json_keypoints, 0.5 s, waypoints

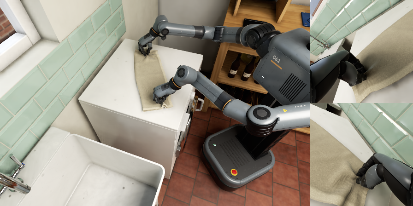R 475 -661 21, 3 0 -100, 97 -26 3, 1, tips 16 34 124, 24 51 125, 6 51 125, -13 40 60. L 552 -273 20, 3 -2 -100, -95 31 -4, 1, tips 17 -35 124, 24 -53 125, 6 -51 124, -13 -40 62. Camera 832 294 825, -24 -56 -80, -91 42 -2
{"right": {"points": [471.2, -661.0, 141.0, 465.3, -658.5, 20.7, 485.2, -663.9, 21.4], "thumb": [16.2, 33.9, 123.8], "index": [23.8, 51.1, 125.1], "middle": [5.6, 51.0, 124.7], "ring": [-13.3, 40.4, 60.0]}, "left": {"points": [547.8, -270.6, 140.3, 541.9, -269.3, 20.0, 561.5, -275.8, 20.7], "thumb": [16.9, -34.9, 123.5], "index": [24.0, -52.8, 124.9], "middle": [5.6, -51.3, 124.5], "ring": [-13.2, -40.3, 61.5]}}

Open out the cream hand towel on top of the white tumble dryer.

{"right": {"points": [472.9, -662.2, 146.8, 467.3, -659.8, 26.6, 486.6, -665.0, 27.2], "thumb": [21.1, 66.1, 109.2], "index": [22.8, 33.6, 117.0], "middle": [5.6, 36.0, 115.8], "ring": [-13.3, 41.4, 57.0]}, "left": {"points": [549.8, -271.5, 147.4, 545.1, -270.8, 27.1, 564.1, -277.0, 28.0], "thumb": [21.0, -65.9, 110.5], "index": [22.9, -36.3, 117.1], "middle": [5.6, -36.8, 116.0], "ring": [-13.3, -41.3, 57.7]}}
